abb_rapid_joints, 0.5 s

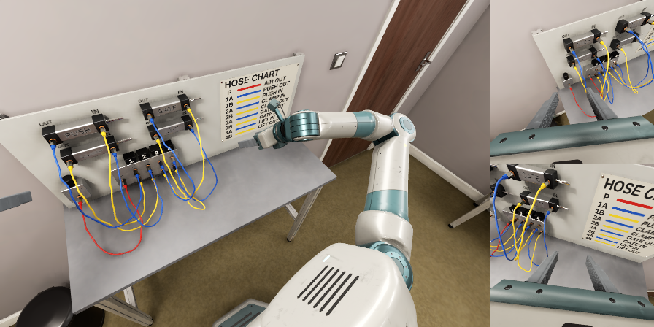R joints 105 57 -79 133 -109 82 -112, 592 -229 313, 69 14 -71, 18 -98 -2, 70. L joints 147 75 -116 112 -81 69 -159, 594 418 408, 67 -22 -71, -31 -95 0, 70. Torso joints 681. Base. Camera 111 124 868, 54 -38 -75, -52 -85 6
T_ROB_R: MoveAbsJ [105.4,57.4,-79.4,133.3,-108.7,82.4,-112.3], vmax, fine, tool0;
T_ROB_R: g_MoveTo 70.4;
T_ROB_L: MoveAbsJ [146.6,74.7,-115.5,112.4,-81.0,69.3,-158.8], vmax, fine, tool0;
T_ROB_L: g_MoveTo 70.4;
Set_torso [681.1];
Set_base [0.0,0.0,0.0];

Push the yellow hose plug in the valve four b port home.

T_ROB_R: MoveAbsJ [106.2,57.2,-79.2,132.9,-108.1,83.2,-113.8], vmax, fine, tool0;
T_ROB_L: MoveAbsJ [146.6,74.7,-115.5,112.4,-81.0,69.3,-158.9], vmax, fine, tool0;
Set_base [0.1,0.0,0.0];
